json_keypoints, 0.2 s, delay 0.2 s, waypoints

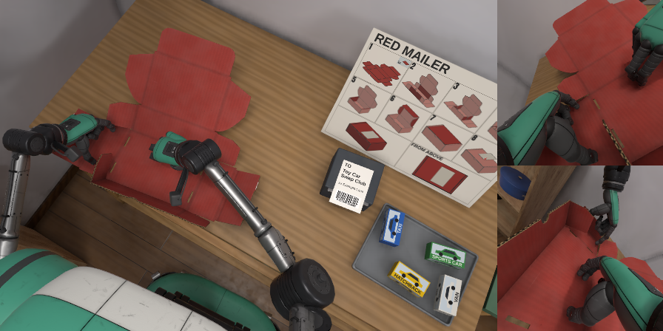R 440 233 18, 16 2 -99, -3 100 2, 59, tips 14 11 124, 24 86 125, 6 84 125, -10 40 66, -22 39 59. L 402 424 22, 1 -18 -98, -100 -4 0, 58, tips 15 3 124, 15 -95 125, 6 -44 74, -10 -40 66, -21 -39 60. Base. Camera 200 -77 960, 31 13 -94, 43 -90 2
{"right": {"points": [420.8, 230.2, 136.4, 441.0, 193.3, 17.3, 438.6, 272.0, 18.5], "thumb": [14.1, 11.4, 124.2], "index": [23.6, 86.2, 125.0], "middle": [6.3, 84.2, 125.2], "ring": [-9.8, 40.4, 66.0], "little": [-21.6, 39.2, 59.5]}, "left": {"points": [400.4, 446.5, 140.3, 362.9, 422.8, 22.3, 440.5, 426.1, 22.5], "thumb": [15.4, 3.2, 123.9], "index": [15.3, -95.3, 124.9], "middle": [6.3, -43.6, 74.3], "ring": [-9.7, -40.3, 66.1], "little": [-21.0, -38.8, 59.7]}, "base": [0.0, 0.0, 0.000]}

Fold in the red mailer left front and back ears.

{"right": {"points": [422.6, 224.0, 129.0, 442.9, 186.0, 9.9, 440.1, 267.0, 11.2], "thumb": [15.9, 7.8, 124.3], "index": [24.5, 83.2, 125.1], "middle": [6.3, 84.4, 125.3], "ring": [-9.9, 40.4, 65.3], "little": [-21.3, 39.2, 59.1]}, "left": {"points": [402.3, 446.2, 124.7, 365.1, 423.4, 6.4, 442.0, 426.7, 6.7], "thumb": [15.5, 2.7, 124.0], "index": [15.1, -94.9, 125.8], "middle": [6.4, -43.9, 74.6], "ring": [-9.7, -40.3, 66.2], "little": [-21.5, -39.2, 59.4]}, "base": [0.2, -0.2, 0.000]}
